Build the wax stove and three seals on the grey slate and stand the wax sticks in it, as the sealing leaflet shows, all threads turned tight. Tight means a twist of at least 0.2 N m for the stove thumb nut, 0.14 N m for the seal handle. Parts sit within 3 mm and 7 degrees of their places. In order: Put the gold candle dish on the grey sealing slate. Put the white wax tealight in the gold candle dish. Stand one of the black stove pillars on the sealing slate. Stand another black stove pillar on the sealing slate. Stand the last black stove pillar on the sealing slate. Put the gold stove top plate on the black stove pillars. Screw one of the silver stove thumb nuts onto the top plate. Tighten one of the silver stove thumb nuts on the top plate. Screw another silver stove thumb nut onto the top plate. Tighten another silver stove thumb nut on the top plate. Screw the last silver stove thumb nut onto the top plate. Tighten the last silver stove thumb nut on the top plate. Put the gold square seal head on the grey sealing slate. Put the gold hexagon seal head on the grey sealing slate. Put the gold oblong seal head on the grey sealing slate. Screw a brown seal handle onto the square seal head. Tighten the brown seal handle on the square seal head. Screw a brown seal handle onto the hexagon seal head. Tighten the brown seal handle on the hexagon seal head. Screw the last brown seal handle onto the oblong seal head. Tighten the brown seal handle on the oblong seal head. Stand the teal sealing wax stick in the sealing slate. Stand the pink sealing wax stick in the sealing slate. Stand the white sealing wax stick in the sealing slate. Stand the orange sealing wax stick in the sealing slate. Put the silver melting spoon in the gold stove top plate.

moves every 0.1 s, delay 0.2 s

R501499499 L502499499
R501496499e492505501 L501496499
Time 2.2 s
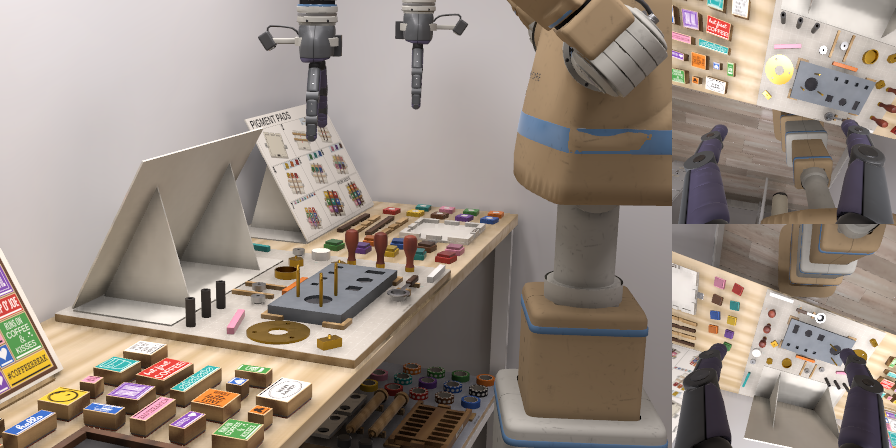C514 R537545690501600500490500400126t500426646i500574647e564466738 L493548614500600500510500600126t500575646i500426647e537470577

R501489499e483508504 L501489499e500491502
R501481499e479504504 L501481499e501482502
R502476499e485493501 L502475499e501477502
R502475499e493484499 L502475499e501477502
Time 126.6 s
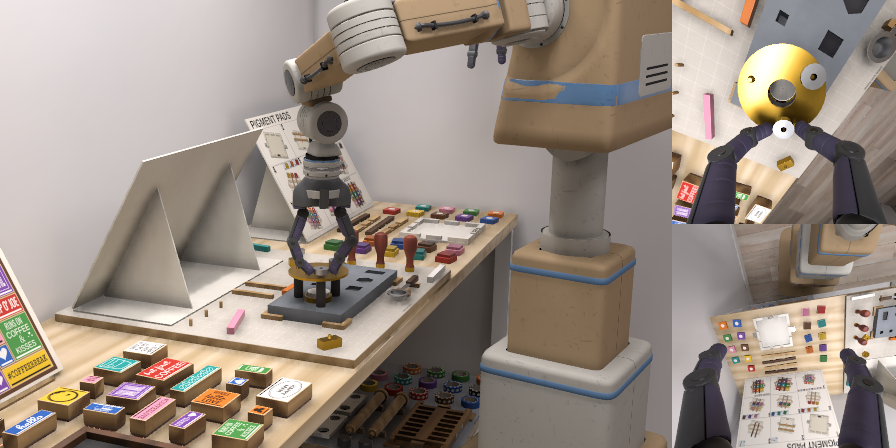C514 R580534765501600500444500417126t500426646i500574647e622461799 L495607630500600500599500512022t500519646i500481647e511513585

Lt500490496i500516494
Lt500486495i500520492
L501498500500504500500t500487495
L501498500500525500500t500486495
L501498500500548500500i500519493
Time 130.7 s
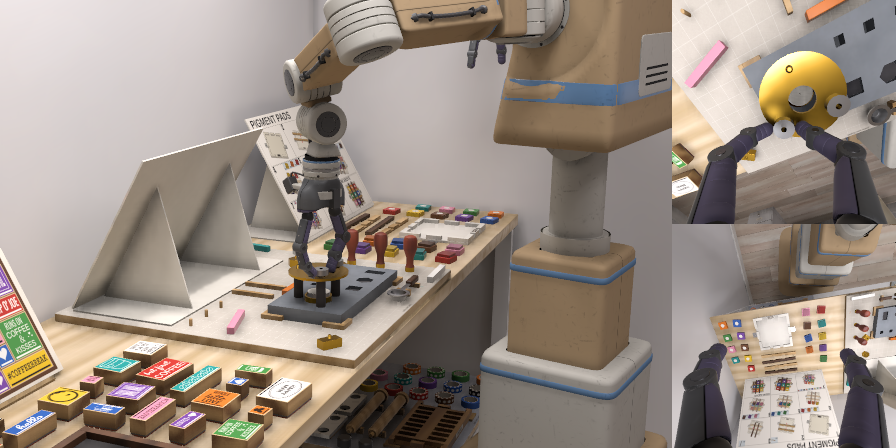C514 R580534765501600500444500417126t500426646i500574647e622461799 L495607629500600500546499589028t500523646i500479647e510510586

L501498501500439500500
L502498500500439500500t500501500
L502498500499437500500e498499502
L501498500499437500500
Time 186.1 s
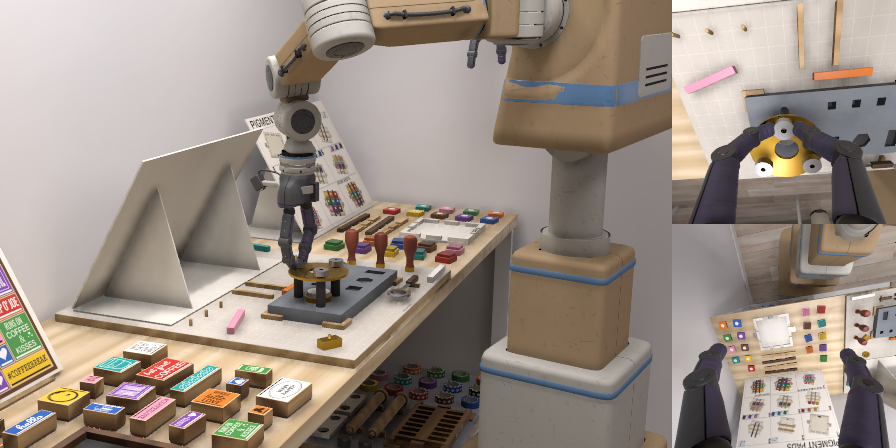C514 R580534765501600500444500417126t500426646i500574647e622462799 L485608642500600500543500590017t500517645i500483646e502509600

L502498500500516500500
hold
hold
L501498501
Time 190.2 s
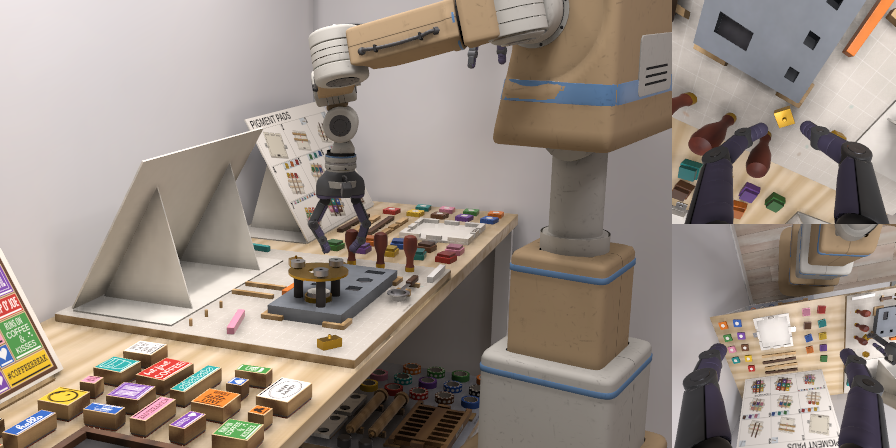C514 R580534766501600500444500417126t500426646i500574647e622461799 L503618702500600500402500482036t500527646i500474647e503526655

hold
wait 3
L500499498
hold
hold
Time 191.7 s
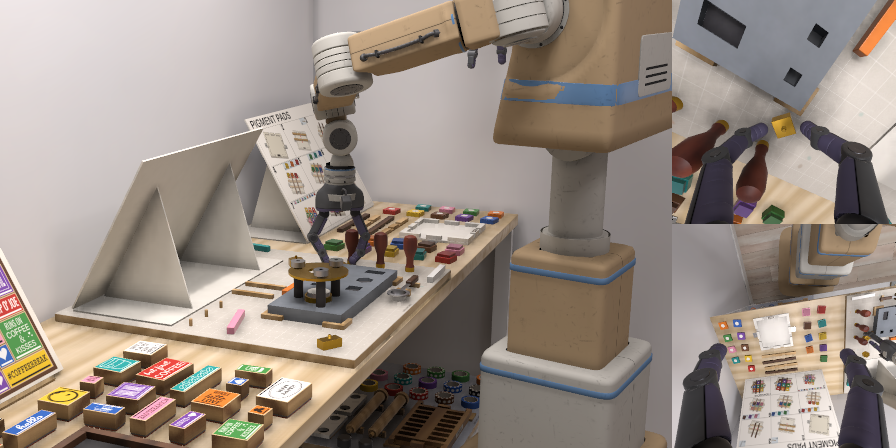C514 R580534766501600500444500417126t500426646i500574647e622461799 L503625702500600500402500481036t500527646i500474647e504529656

L501500499
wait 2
Lt500495500i500505500
hold
Lt500495500i500505500
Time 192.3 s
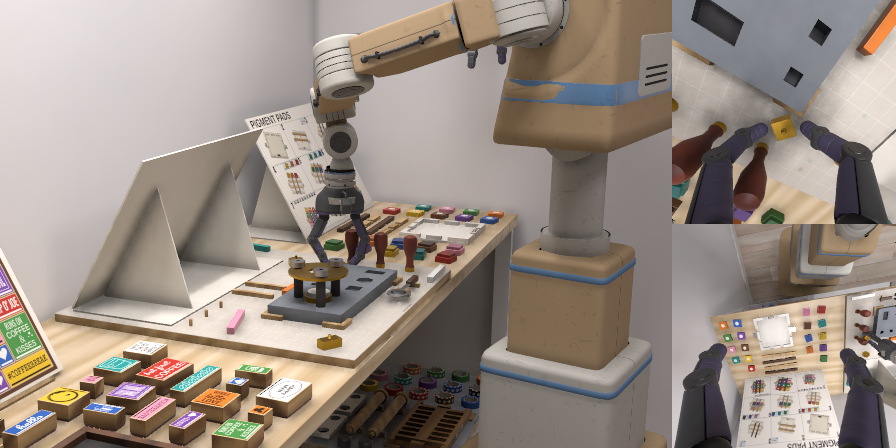C514 R580534766501600500444500417126t500426646i500574647e622461799 L503625702500600500402500482035t500526646i500474647e504529656

Lt500495500i500505500
Lt500495500i500505500
Lt500495500i500505500
Lt500498499i500504499
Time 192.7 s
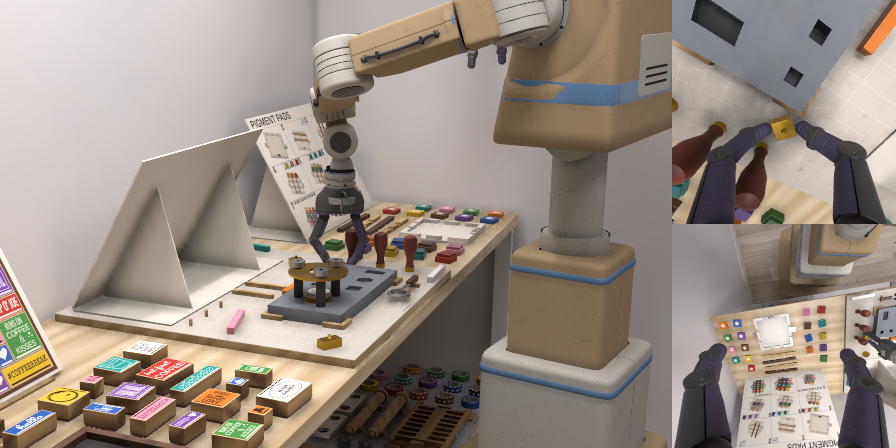C514 R580534766501600500444500417126t500426646i500574647e622461799 L503625702500600500402500482024t500520646i500480647e504529656

Lt500494497i500510496
Lt500490496i500516494
Lt500489496i500516494
L501497499t500489496i500516494
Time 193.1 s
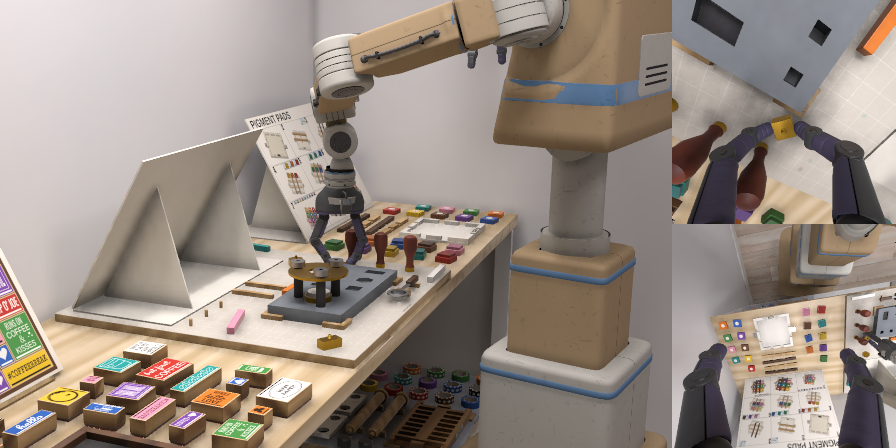C514 R580534766501600500444500417126t500426646i500574647e622461799 L503625702500600500402500481020t500519646i500482646e504529656

L501490499
L501483497500501500500
L502477489500505500500
L504474477500511500500
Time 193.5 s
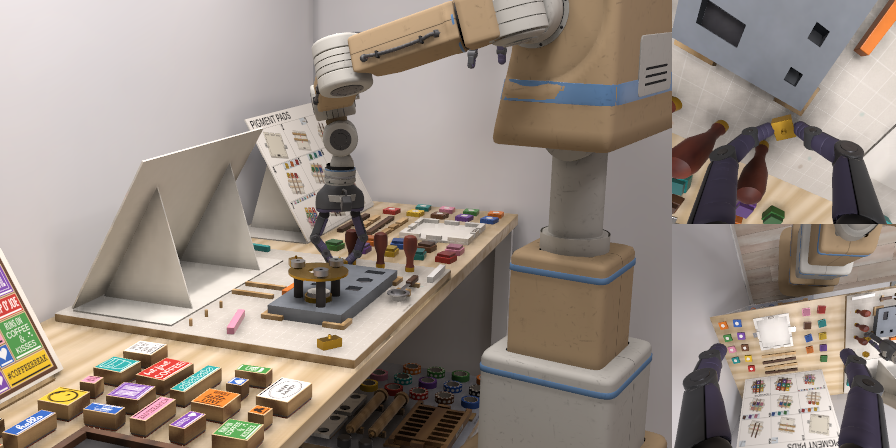C514 R580534766501600500444500417126t500426646i500574647e622461799 L503622702500600500402500482020t500518646i500482646e503528655

L506478459500520500500
L507484445500528500500
L508489436500532500500e491486444
L509492434499533499500
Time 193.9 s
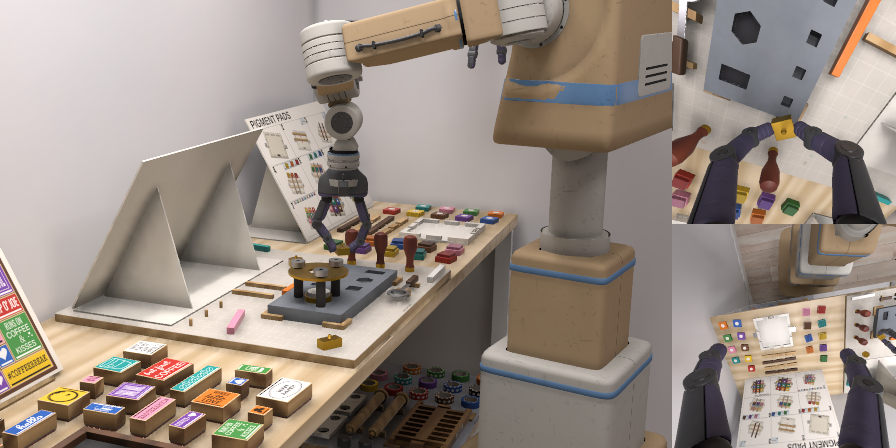C514 R580534766501600500444500417126t500426646i500574647e622461799 L505613684499600501401499514020t500518646i500482646e498522640

L509494439499530499500
L508496445499527499500
L507499459499521500500
L506503470499516500500
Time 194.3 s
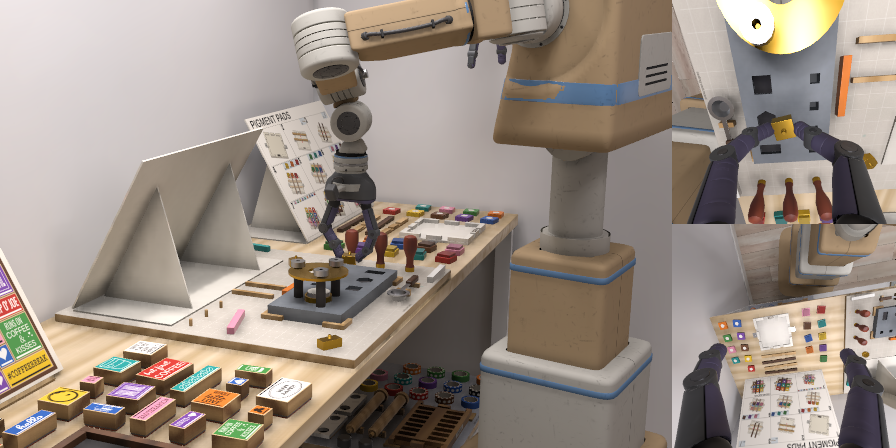C514 R580534765501600500444500417126t500426646i500574647e622461799 L508612660500600500415500552020t500518646i500482646e497518616

L503508483500509500500
L501511493
L501510498499501499500
L501506500
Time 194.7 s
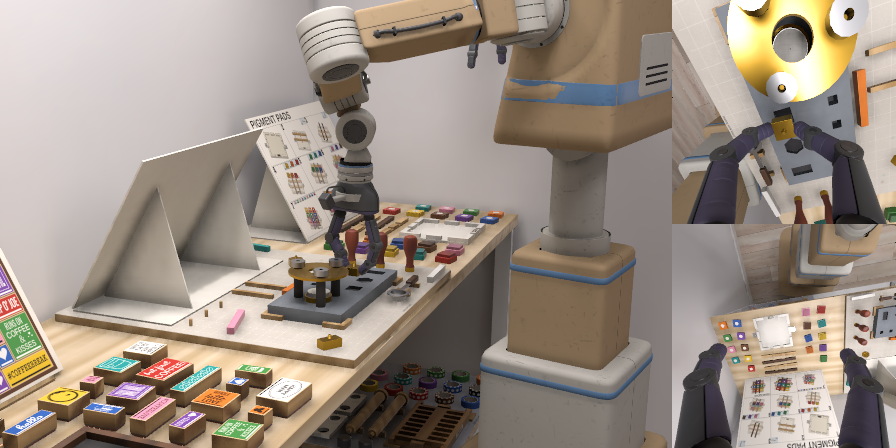C514 R580534765501600500444500417126t500426646i500574647e622461799 L508616654500600500421500561020t500518646i500482646e500519608

L502502501500500500500
hold
hold
hold
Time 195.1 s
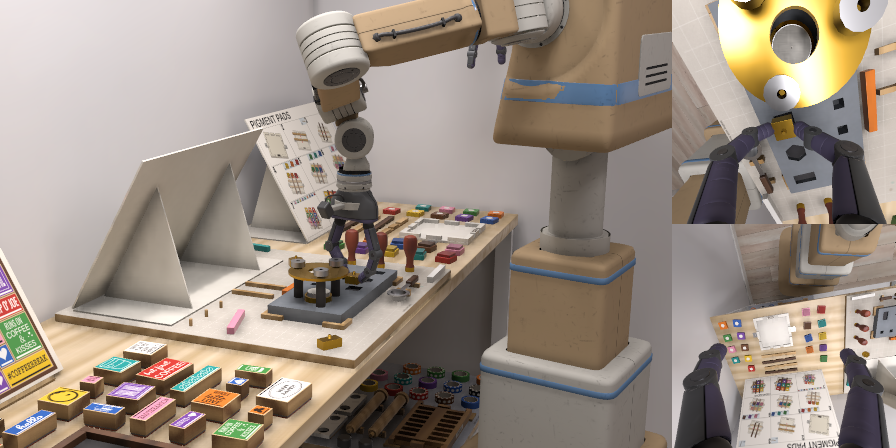C514 R580534765501600500444500417126t500426646i500574647e622461799 L509617654500600500421500562020t500518646i500482646e500520609

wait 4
L501499501
hold
hold
L501498500
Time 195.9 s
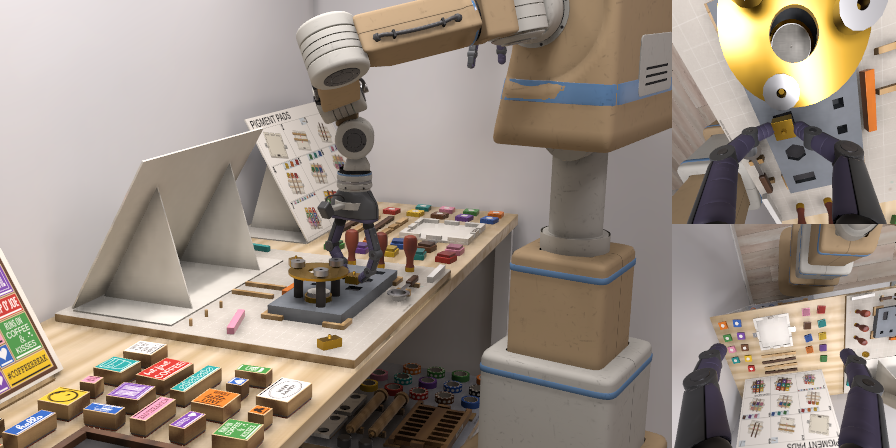C514 R580534766501600500444500417126t500426646i500574647e622461799 L508617654500600500421500562020t500518646i500482646e500520609

L501498500500498500500
L501500500500496499500
L501501500499496498500
L501502501
L501503501500499500500
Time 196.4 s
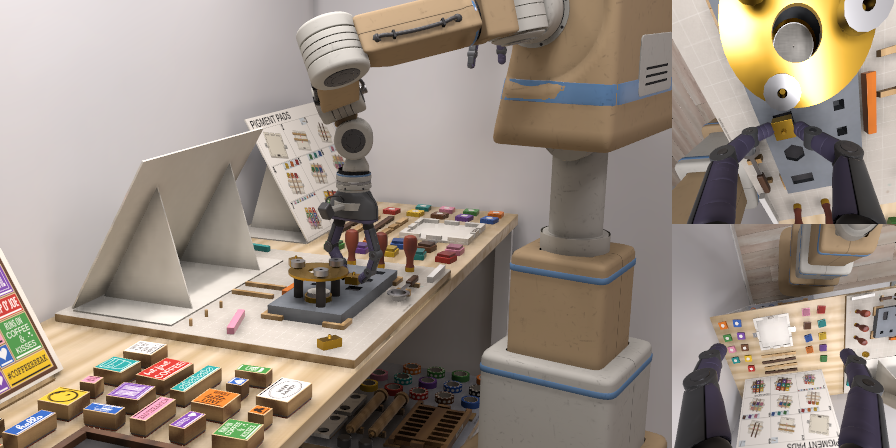C514 R580534765501600500444500417126t500426646i500574647e622461799 L508618654502600499419502558020t500518646i500482646e500520610

L501504500
L502503499
L502502500
hold
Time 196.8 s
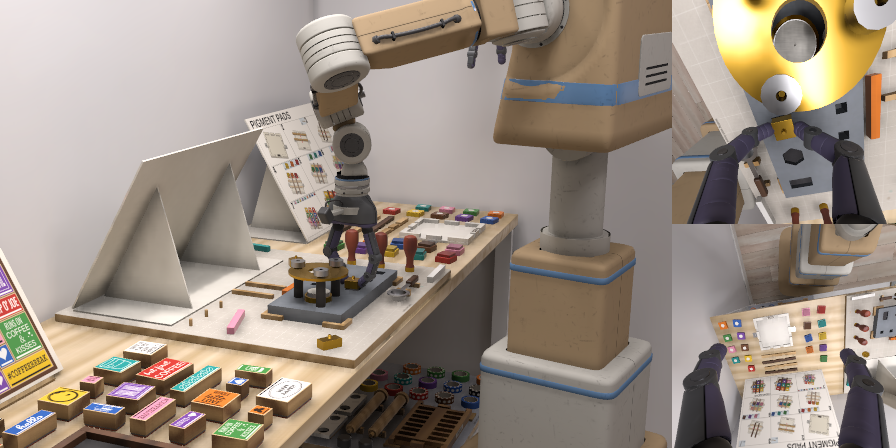C514 R580534765501600500444500417126t500426646i500574647e622461799 L508620654502600499418502558020t500518646i500482646e500521610

hold
L501499500
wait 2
L501498500500501500500t500495498i500508497
L501498500500502500500t500501500i500501500
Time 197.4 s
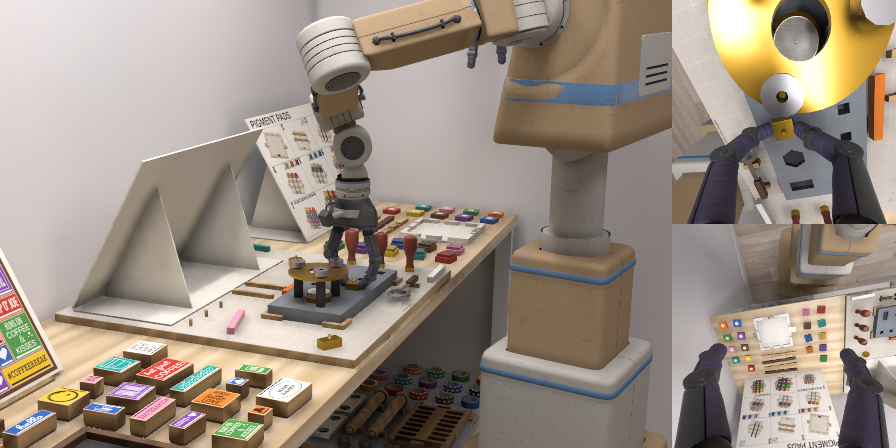C514 R580534766501600500444500417126t500426646i500574647e622461799 L508620654502600500418502558020t500518646i500482646e500522610

L501498500500502500500t500502500i500498500
L501496500t500504500i500496500
L501490500500499500500t500507500i500492500
L501484501500498500500t500507500
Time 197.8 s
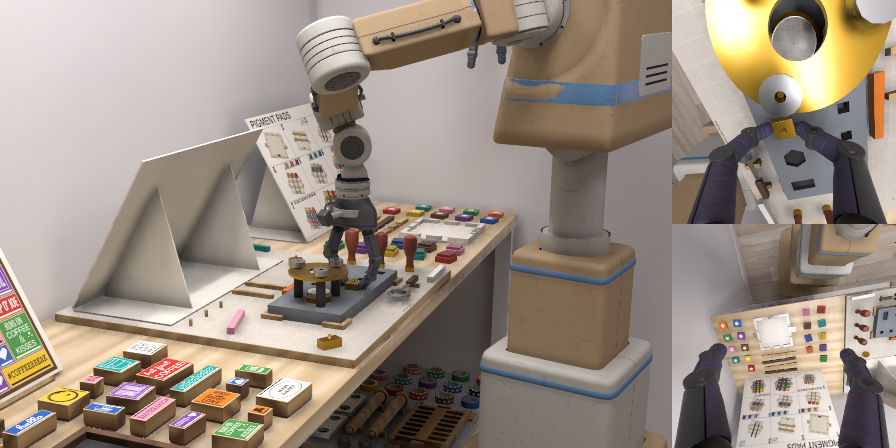C514 R580534766501600500444500417126t500426646i500574647e622461799 L508620654502600499420502560024t500521646i500480647e500521610

L500482504500497500500
L497482509500495500500
L489487524500489501500
L481492540499482501500e491497540
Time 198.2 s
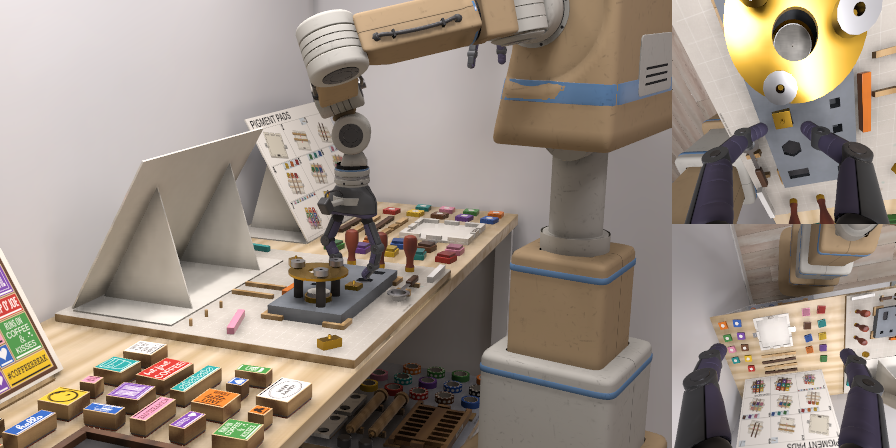C514 R580534765501600500444500417126t500426646i500574647e622461799 L507613657502600500416502554038t500528646i500473647e499518610

L475496553499477500500e491498554
L472498559500474501500
L472499561500473501500
L471498562500472502500
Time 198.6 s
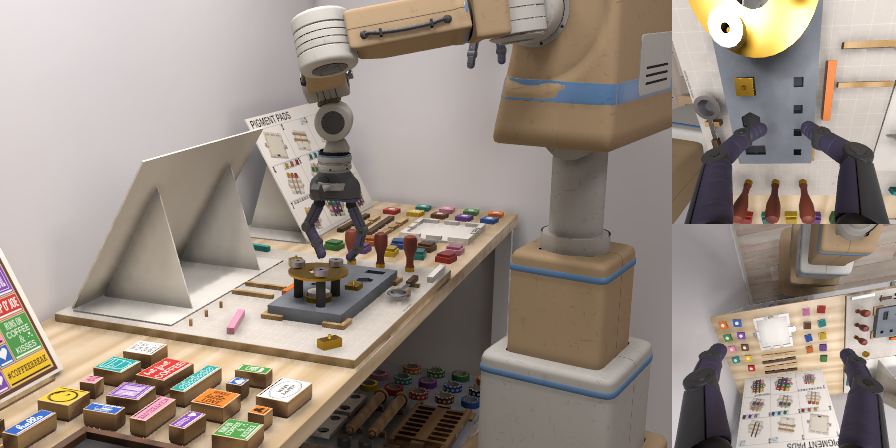C514 R580534766501600500444500417126t500426646i500574647e622462799 L498612675502600499404502529038t500528646i500473647e496518629

L472499559500474502500
L474501555501476502500
L479504544501481502500
L485507530500486502500
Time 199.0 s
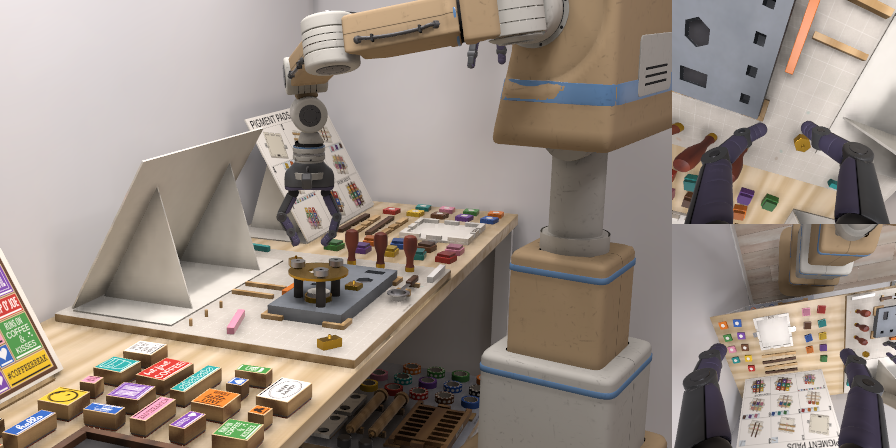C514 R580534766501600500444500417126t500426646i500574647e622461799 L485613703502600500401502488038t500528646i500473647e501520655

L491510516500492502500
L496512507501496502500
L499511501
L501508499
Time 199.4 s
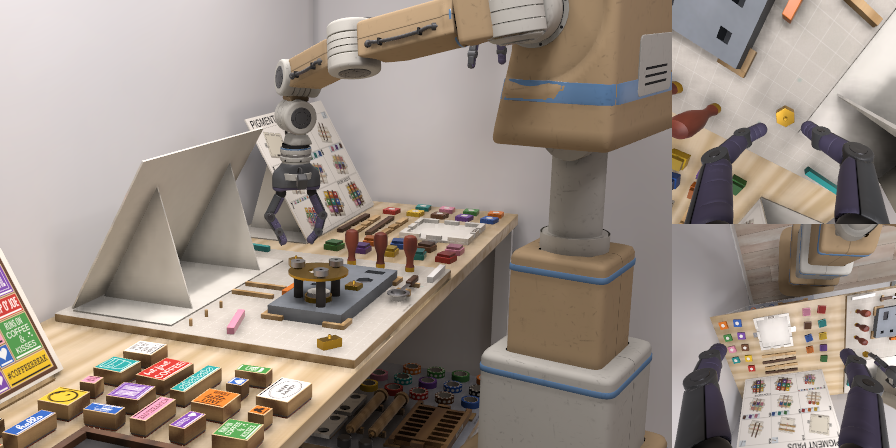C514 R580534766501600500444500417126t500426646i500574647e622461799 L482617710501600500403501477038t500528646i500473647e510523670

L501503498
hold
L502499498500500500500
hold
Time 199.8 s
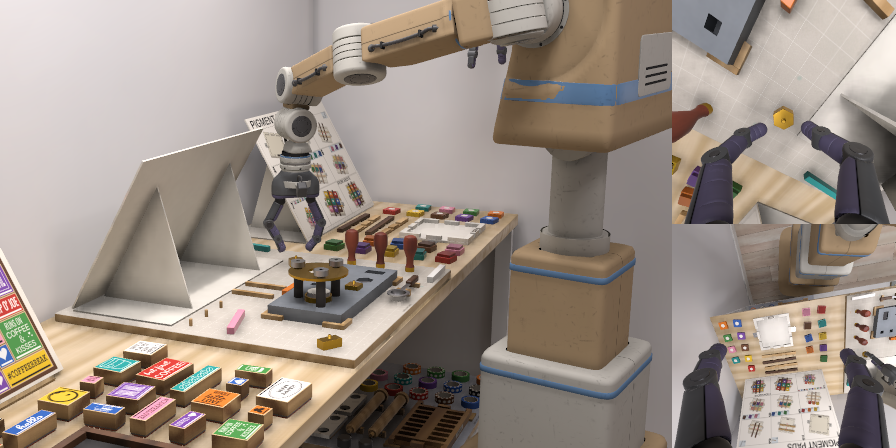C514 R580534766501600500444500417126t500426646i500574647e622461799 L481619710500600500403500477038t500528646i500473647e511525671

hold
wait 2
L502503497
L502508496
L503511496
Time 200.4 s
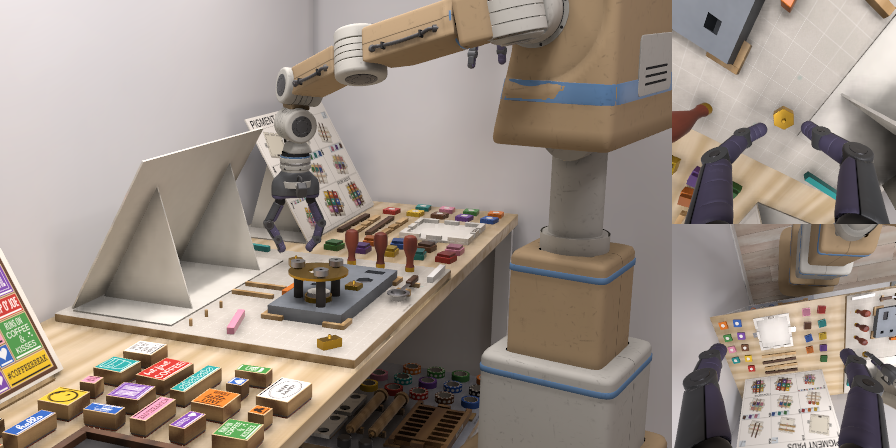C514 R580534766501600500444500417126t500426646i500574647e622461799 L481619710500600500403500477038t500528646i500473647e512526672

L503510498
L502507498
L502503498
L502500498
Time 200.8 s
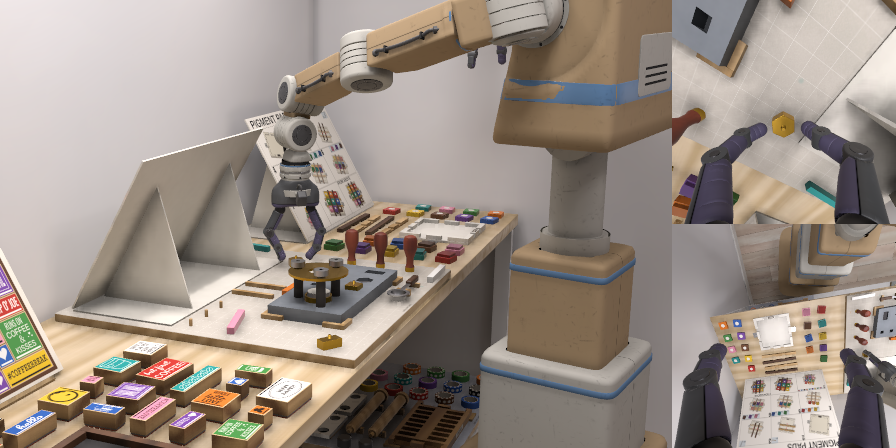C514 R580534766501600500444500417126t500426646i500574647e622461799 L481625709500600500403500477038t500528646i500473647e516530675

hold
hold
L503498497
hold
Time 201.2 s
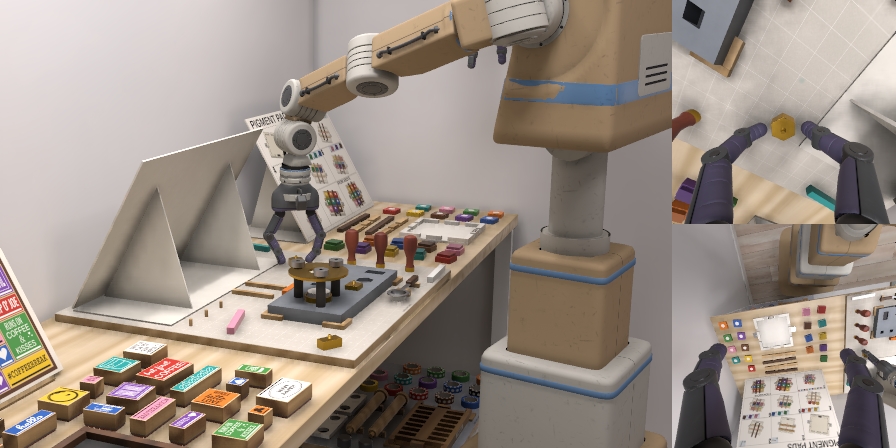C514 R580534766501600500444500417126t500426646i500574647e622461799 L481625710500600500403500477038t500528646i500473647e517530676

hold
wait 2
Lt500496500i500505500
hold
Lt500496500i500505500
